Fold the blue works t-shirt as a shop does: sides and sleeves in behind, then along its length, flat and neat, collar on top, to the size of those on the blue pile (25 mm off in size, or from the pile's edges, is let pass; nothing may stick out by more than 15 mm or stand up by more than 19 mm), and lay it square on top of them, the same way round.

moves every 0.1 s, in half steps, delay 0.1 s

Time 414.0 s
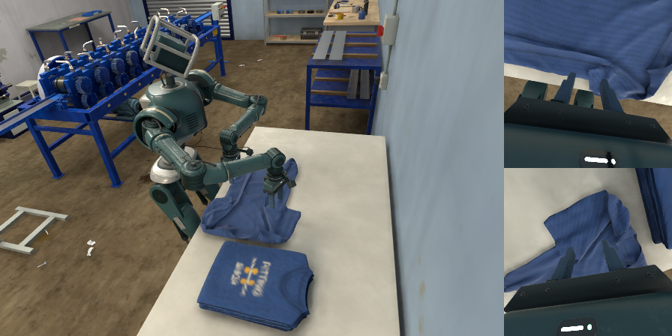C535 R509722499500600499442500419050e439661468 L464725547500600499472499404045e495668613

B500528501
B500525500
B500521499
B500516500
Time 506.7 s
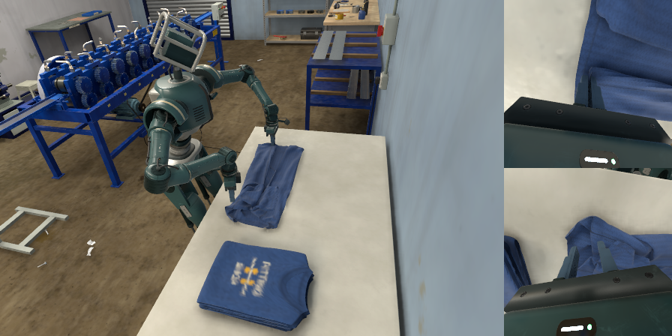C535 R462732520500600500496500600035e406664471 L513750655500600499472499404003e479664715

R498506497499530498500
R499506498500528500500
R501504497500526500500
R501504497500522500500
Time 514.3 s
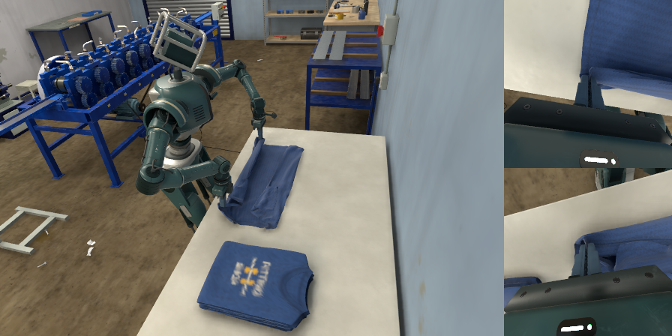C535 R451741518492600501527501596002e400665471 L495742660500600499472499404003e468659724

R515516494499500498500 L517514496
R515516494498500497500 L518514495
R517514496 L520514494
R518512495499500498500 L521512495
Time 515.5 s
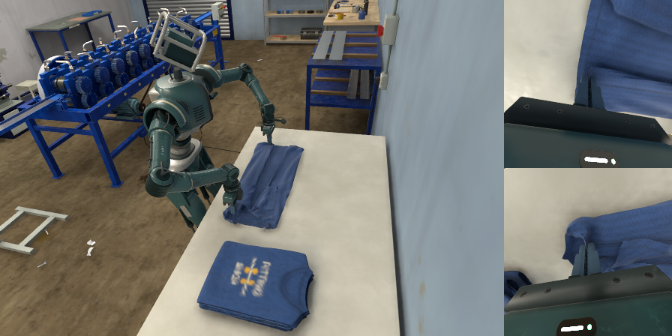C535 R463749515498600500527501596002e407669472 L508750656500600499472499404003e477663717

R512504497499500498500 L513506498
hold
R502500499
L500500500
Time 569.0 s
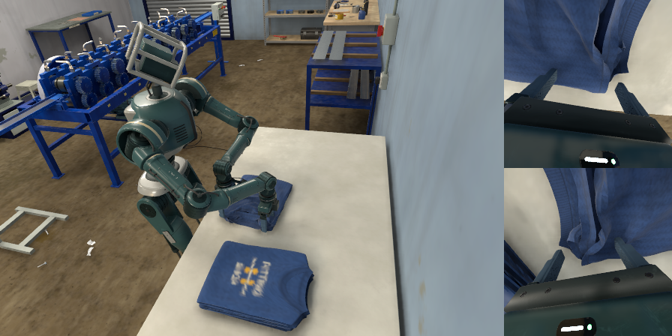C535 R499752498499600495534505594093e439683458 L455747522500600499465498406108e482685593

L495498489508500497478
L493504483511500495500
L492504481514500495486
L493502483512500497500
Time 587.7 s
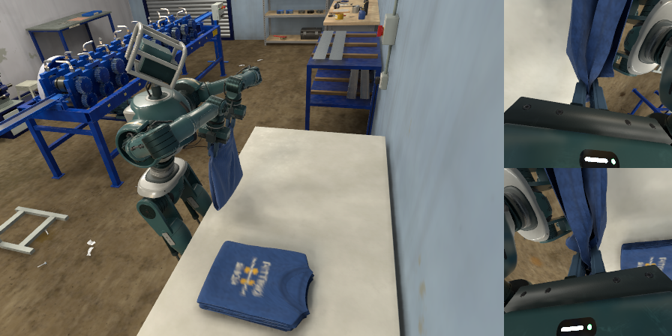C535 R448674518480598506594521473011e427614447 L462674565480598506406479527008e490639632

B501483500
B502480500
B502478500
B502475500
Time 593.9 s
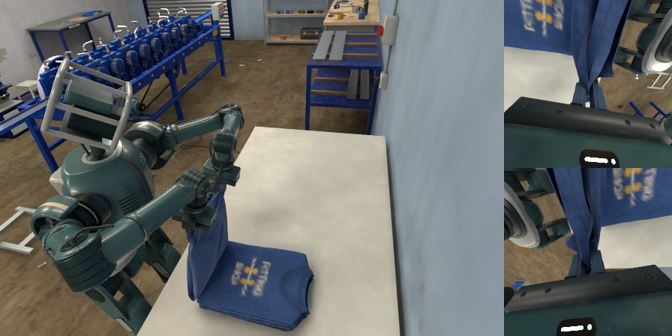C535 R444678413480598506594520472011e414617347 L458678460480598507407479529008e470640530

hold
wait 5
R500498500
Re498504501 Le498500501
Re497508502 L500498500e498504501
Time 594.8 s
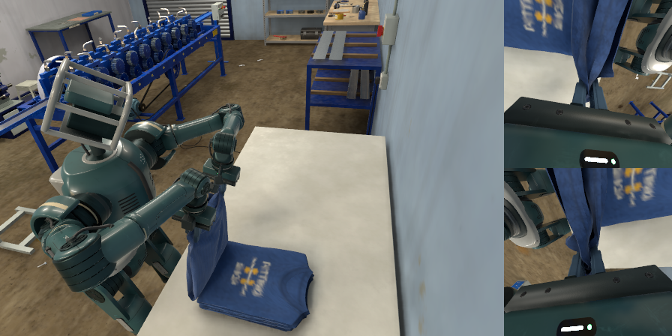C535 R444677413481598506594520472011e414617347 L458677460480598507407479529008e470640530

R500498500e497512502 Le499510498
Re495516503 Le498514497
Re495520503 Le498516497
Re493522505 Le498518497
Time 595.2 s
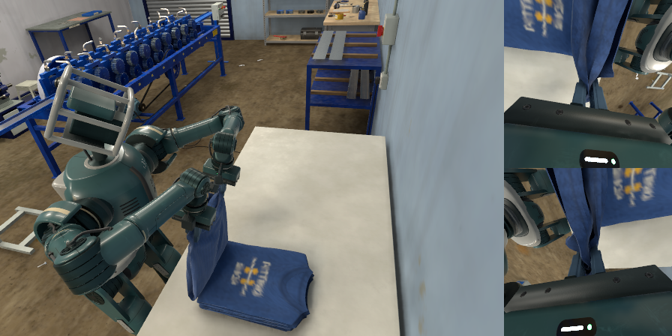C535 R444678413481598506594520472011e413620347 L458678460480598506407479529008e470641529

Re493522505 L500498500e497518495
Re495524506 Le497520495
Re495524506 Le497520495
Re495526506 Le497520495
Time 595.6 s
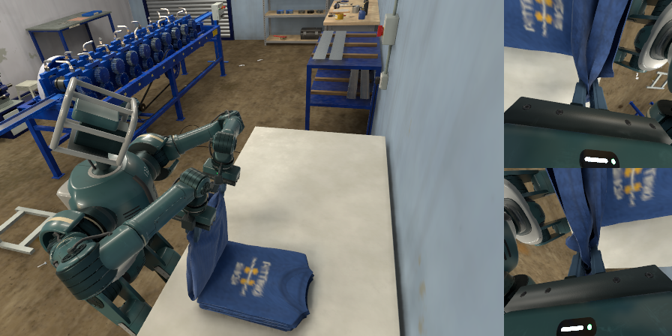C535 R444677413481598506594520472011e412625348 L458677460480598506407479529008e469646528

Re495524506 Le495520493
R500500500e495522506 L500500500e497518495
Re496518505 Le497516495
Re498514504 Le498512497
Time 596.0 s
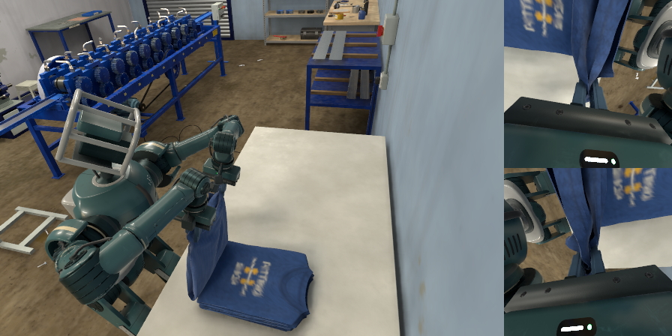C535 R444677413481598506594520472011e410630349 L458677460480598506407479529008e468650527

R500502500e498510504 L500500500e498508497
Re499508503 L500502500e499506498
hold
L500500500
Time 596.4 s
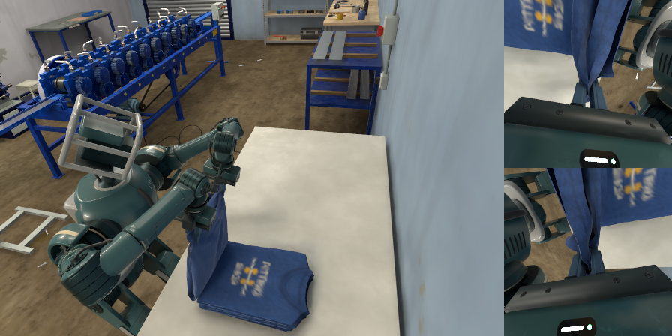C535 R444677413481598506594520472011e410633350 L458678460480598507407479529008e468652526

hold
hold
hold
R500500500
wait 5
R502500499 L502500499
R509504496e499496503 L511504498
R518508495e499492506 L520508494499500498500e497494499
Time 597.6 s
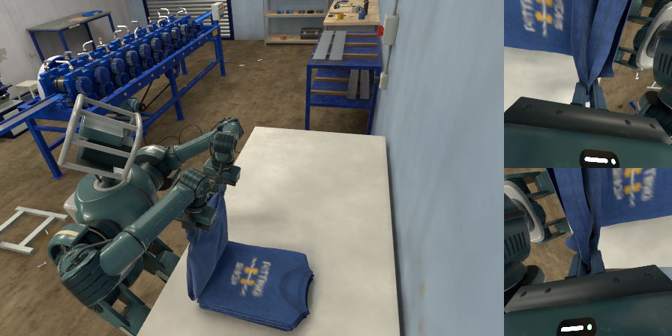C535 R444678413481598506594520472011e410633350 L459678460480598506407479529008e468652526

R524508493e498488508 L526510492e494484502
R528508491501502497500e496484512 L528510491499502498500e493480500
R529510490e496484512 L529510490498502497500e493480497
R532514490499502498500 L534512489e494482495
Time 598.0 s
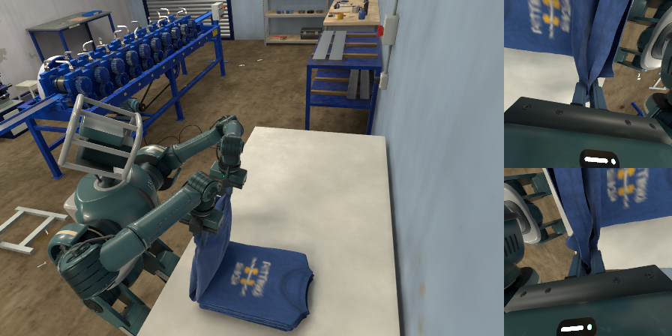C535 R450680411481598506594520471011e410630352 L464680458481598506407480529008e467649526

R534514489498502497500 L537516490501502497500e494482492
R535518488 L537518490501502497500e496484491
R535518488 L537518487e498486489
R537520490 L538518489e501496487
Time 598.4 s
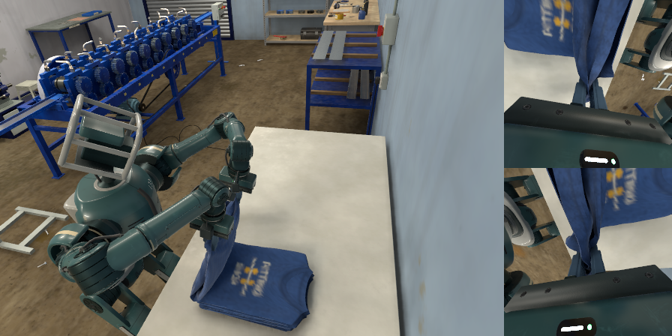C535 R457683408482598505594518470011e412631354 L472683456482598506406481530008e466646524

R538522489 L538520489499500498500
R537522487501502497500 L538524489
R535522488 L538524489501502497500
R537524490 L537526487
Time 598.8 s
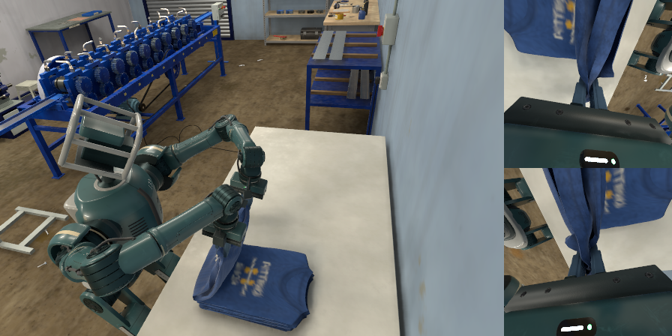C535 R466688406484598506594517470011e416634355 L481688453483598506406482530008e467646521

R538526489 L535528488
R535528488 L537528490
R534530489499500503500 L535530488499500503500
R535532488 L534530489
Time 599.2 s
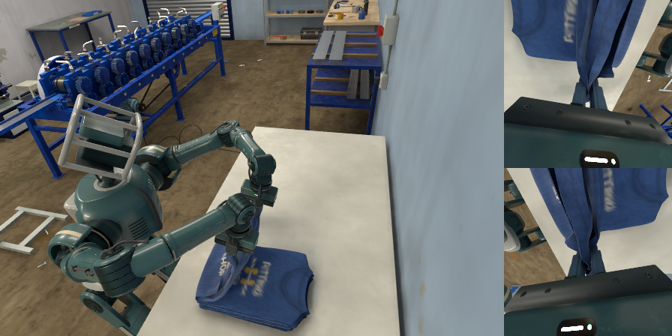C535 R474694404483598506594518470011e420638357 L489694451483598506406482530008e469650516

R537534490502502503500 L535534491502500503500
R532534490502502503500 L533534492502500503500
R530536491501500504500 L531536489501502504500
R530536491501500504500 L529536490501502504500
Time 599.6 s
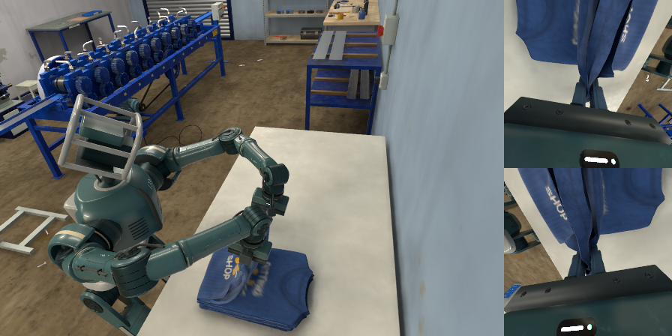C535 R481702401480598507593521470011e426643360 L496701448479598507407478530008e471654510

R529536490501500504500 L529538493502500503500
R529536490502500503500 L529538493502500503500
R526538492502502503500 L526538492
R524538493 L524538493501500502500
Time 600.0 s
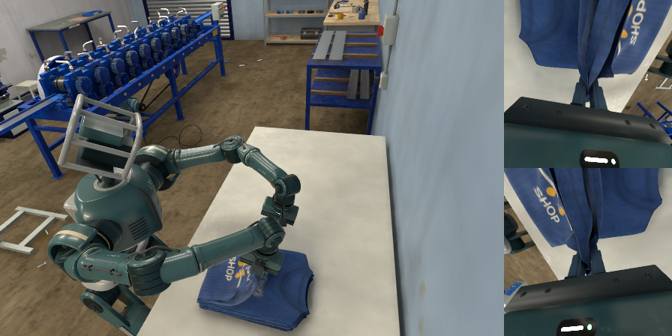C535 R488710399476597508592525471011e431650364 L503710446476597508408475530008e472660503

R524538493 L523536491
R522536493500500500500 L522536493
R520536494 L520538494
R520536494 L518536495
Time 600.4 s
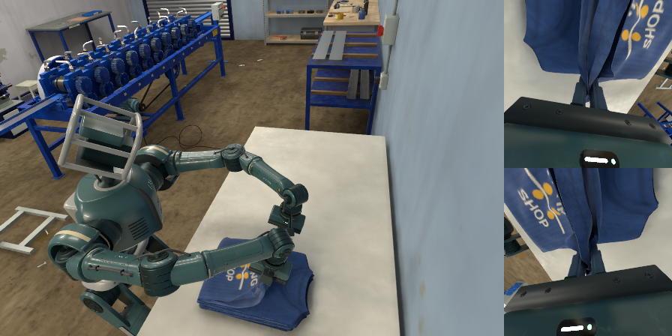C535 R493718398476597508592526470011e435656368 L508718445475596509408474529008e472665497

R518536495 L517536496
R515534494 L515534494
R512534497 L514534495
R512532497 L512532497
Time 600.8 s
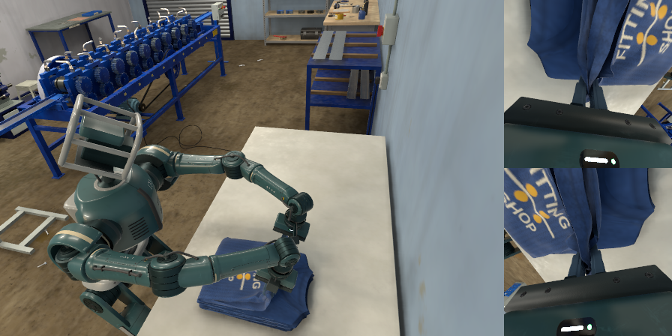C535 R496726396476597508592526470011e438662371 L511726444475596508408474529008e472669492

R512528497 L511528498
R509524496 L508524497
R503514498 L504514499
hold
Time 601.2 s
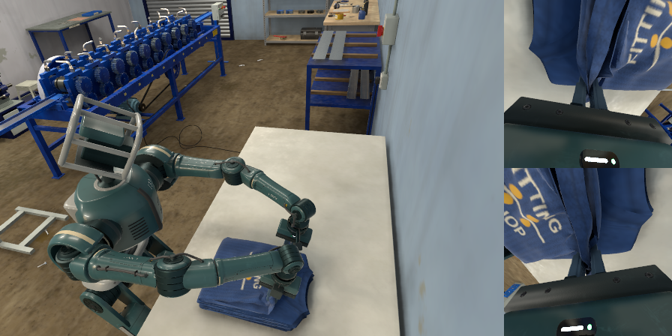C535 R498732396476597508592526470011e439667374 L513732443475596508408474529008e471673489

R500500500
hold
hold
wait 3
R503502501 L503502498
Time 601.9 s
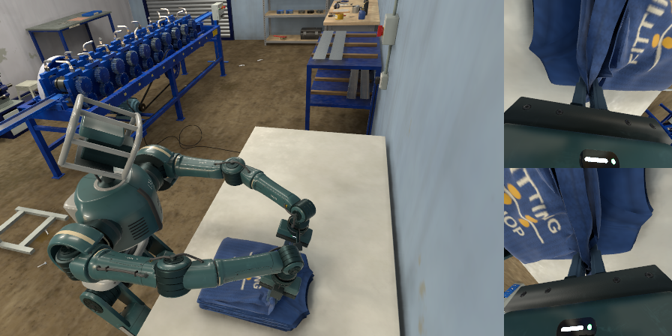C535 R499732396476597508592525470011e439667374 L513732443475597508408474529008e471674488

R504506499 L506506498
R507508500 L506508498
R509508499 L509508499499502498500
R511508498499500498500 L509508499
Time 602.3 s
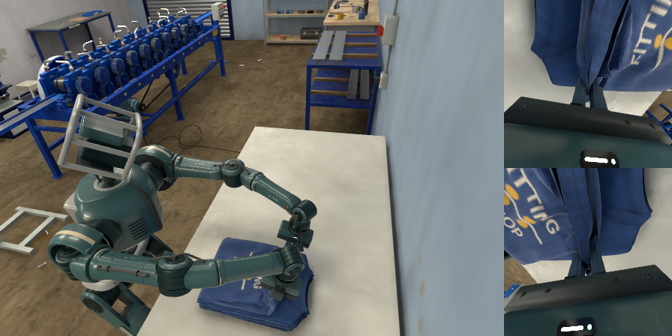C535 R499733396476597508592526470011e440668376 L514733443475597508408474529008e471675486

R509508496 L509508499
R508508497 L508508497501500497500
R506506498499502498500 L506506498
L504504499
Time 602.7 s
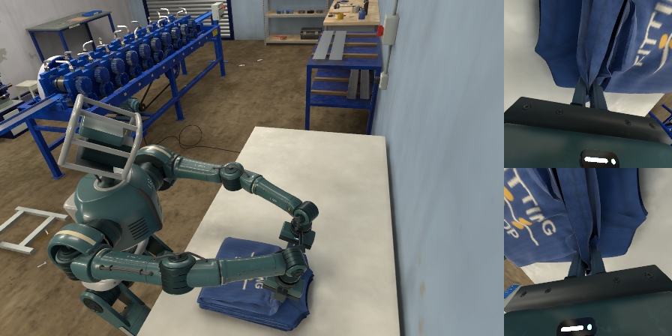C535 R501734395476597508592525471011e441671378 L516735442476597508408475530008e470676484

hold
hold
hold
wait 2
R504500499497500492510 L506500498497500492510
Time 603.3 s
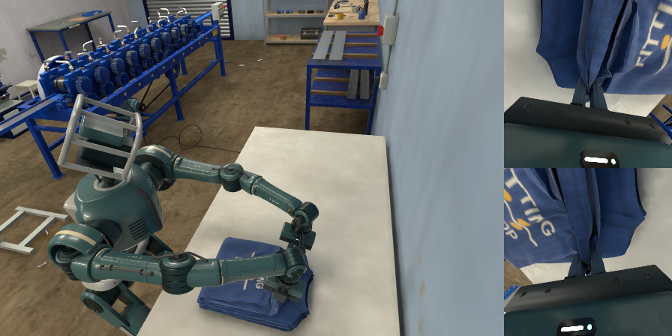C535 R502735395477597507592524470011e441671378 L516735442477597508408475530008e470676483

R506500498495500486512 L508500497495500486515
R506500498497500488500 L506498498494500487500
R508500497498500489508 L506498498496500491509
R511500498497500492500 L509500496497500492500
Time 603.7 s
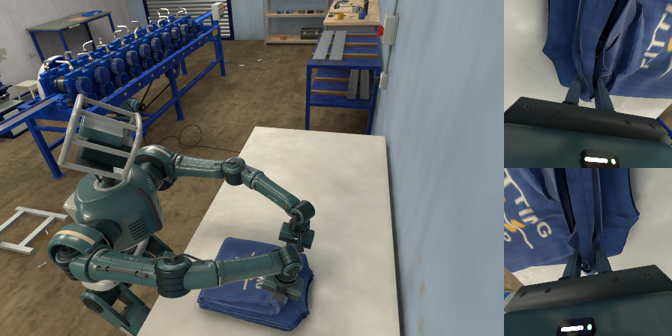C535 R503735395485599505594516470028e439668374 L518735442485599505406484530028e472674489

R509500496498500494510 L509500496497500492510
R511500498498500494500 L511500498498500494500
R509498496498500494511 L511500498498500494510
R511498498497500492500 L509500496497500492500
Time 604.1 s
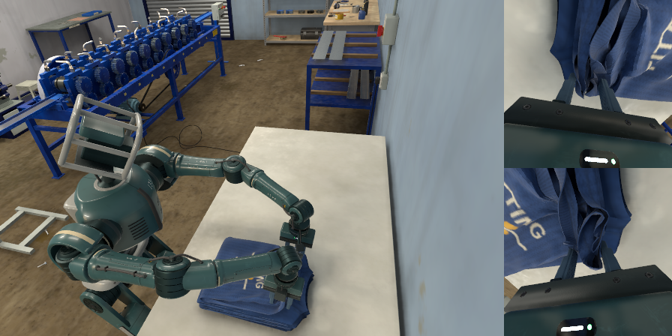C535 R505735394490599503595511470046e439667373 L520735441490599504405489530046e472673491

R511498498496500491510 L511498498497500492510
R511498498497500488500 L511496498496500491500
R509496496497500488509 L509496496495502486510
R508496494497500488500 L509496496495500486500
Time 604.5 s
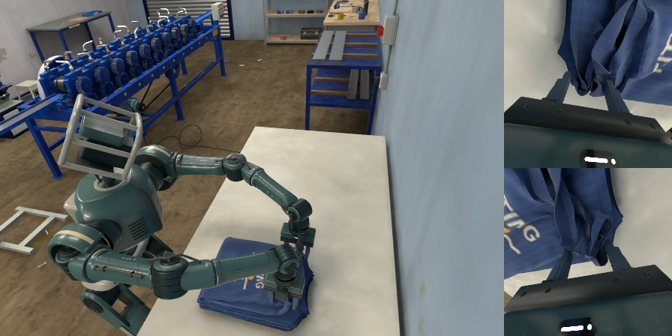C535 R507734393498600501595502469064e438665371 L522734440497600501405497531064e472673493

R509496496495500486507 L509496496495500486507
R509496499497500488500 L508496497497500488500
R506496498498500489505 L506494498496500491505
R506496498496500491500 L506496498496500491500e502486511
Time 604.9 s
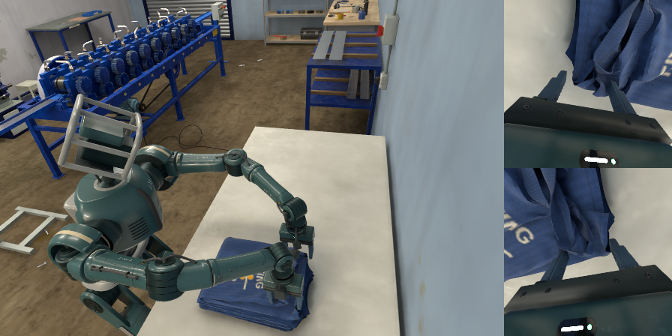C535 R509733393507600498595493470079e437662368 L524733440507600498405507531079e473671498

R506496498497500492500 L506496498497500492500
hold
hold
hold
hold
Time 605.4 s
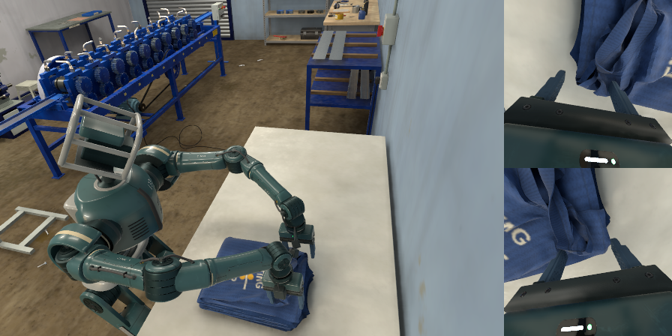C535 R510733393512599497595488470080e436661367 L525733440511599496406512531080e473669500

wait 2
R500490500 L500492500
R500480500499500503500 L500480500502500503500
R498472501501500504500 L498472501502500506500
R497470502502500506500 L497470499502500506500
R496468501502500506500 L497468502502500506500
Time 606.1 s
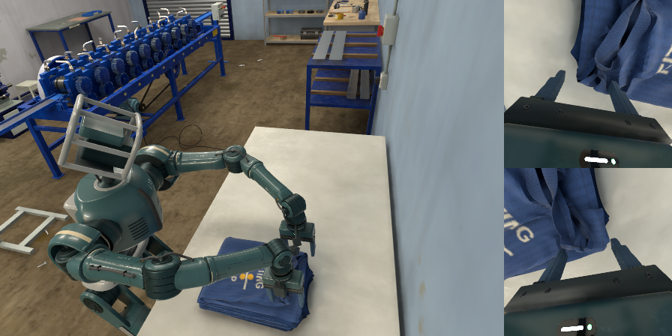C535 R510729392510599497595490470080e436659368 L525729440509600497405509531080e473667499

R494468502502500506497 L494470502502500506497
R488472503503500508500 L488472503502500506500
R483474504502500506496 L483474504502500506494
R478476507503500505500 L479476505502500506500
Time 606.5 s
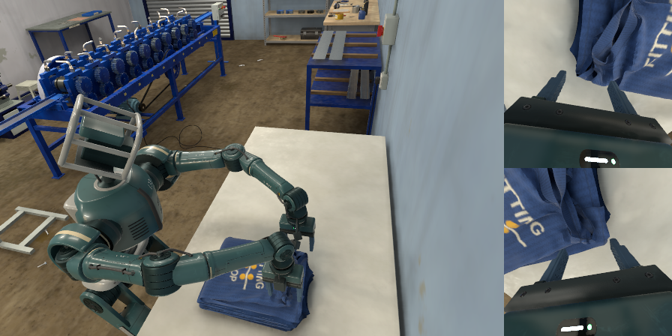C535 R508722393505600498595495470077e436657369 L523723440504600499405505531077e472665498

R475480510503500505496 L476480507503500505497
R476484507501500504500 L477484509502500503500
R479488505501500504500 L478488507501500504500
R488494503 L488494503
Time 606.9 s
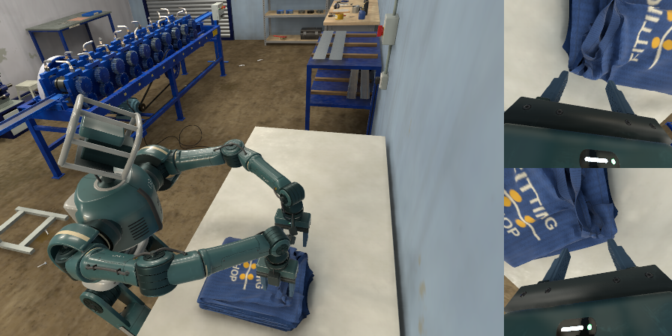C535 R503718394501600500595499469069e433653366 L518718441501600500405501531070e472662501

hold
R500500500 L500500500
hold
L500500500500500500497
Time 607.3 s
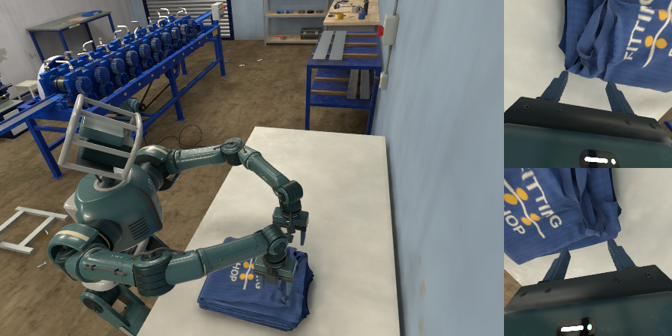C535 R502717395500600500595500469069e433653365 L517717442500600500405500531070e472661502

R501504502 L501504497
R505506504500500500496 L501506494500500500496
R507508507 L502508492
R507510510500500500496 L503510491500500500496
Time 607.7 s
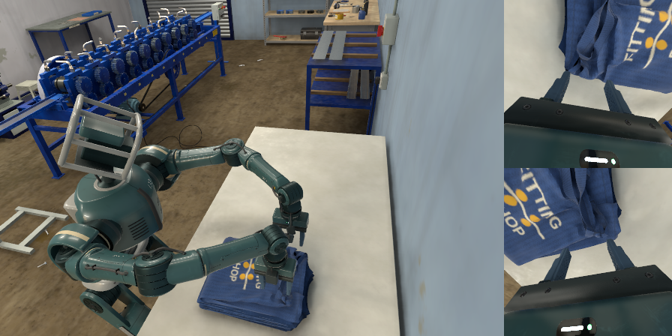C535 R502718395500600500595500469065e433653366 L517718441500600500405500531064e472661501

R507512510 L502512489
R508512509500500500497 L502512489500500500497
R508510509 L502510489
R508510509 L502510489500500500497
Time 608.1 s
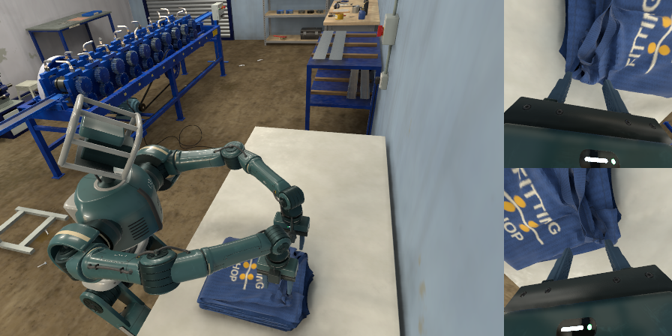C535 R504720398500600500595500469060e435655368 L517720439499600500405499531057e472663498

R507510507 L502508492
R505508504 L500508493
hold
R501500502500500500497
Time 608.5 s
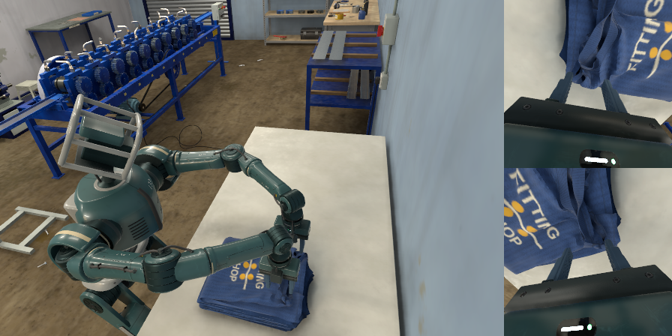C535 R505722399500600500595500469060e436657370 L517722437499600500405499531054e472664496

hold
hold
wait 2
R499506498 L501508497
R498514497500500500497 L499516496500500500497
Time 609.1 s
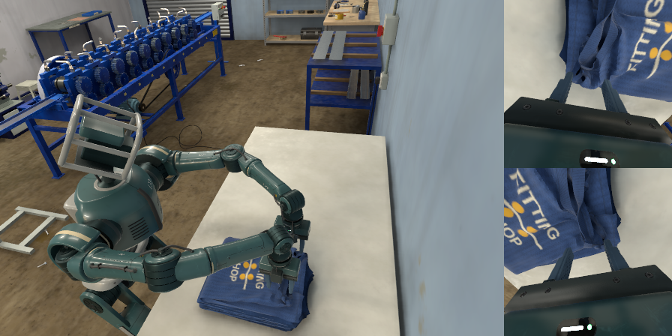C535 R505722399500600500595500469057e436657371 L517722437499600500405499531054e472664496

R498522497 L499524496
R497524499 L499528496
R497526499 L499530496
R499526498 L499530496
